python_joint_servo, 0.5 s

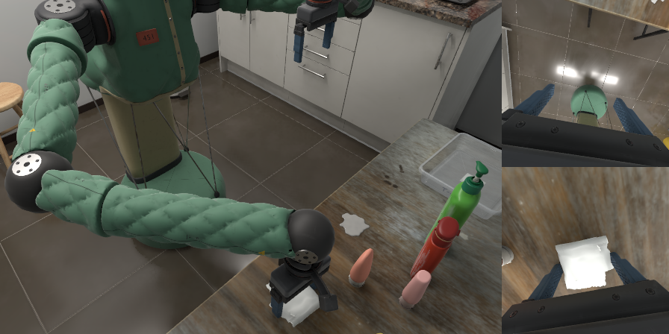R joints 80 34 -80 71 80 -91 43, 968 -249 773, 0 -1 -100, -11 -99 1, 89. L joints 82 48 -57 123 100 -115 76, 610 196 1033, 0 0 -100, 0 -100 0, 110. Torso joints 512. Camera 1149 -548 1461, -52 50 -69, 69 72 0
right.servo_j([1.396, 0.592, -1.398, 1.240, 1.399, -1.588, 0.743])
right.gripper.move(0.089)
left.servo_j([1.432, 0.833, -0.999, 2.149, 1.749, -2.012, 1.327])
left.gripper.move(0.110)
torso.move(0.512)

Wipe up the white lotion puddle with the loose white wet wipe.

right.servo_j([1.394, 0.594, -1.396, 1.242, 1.399, -1.584, 0.742])
right.gripper.move(0.075)
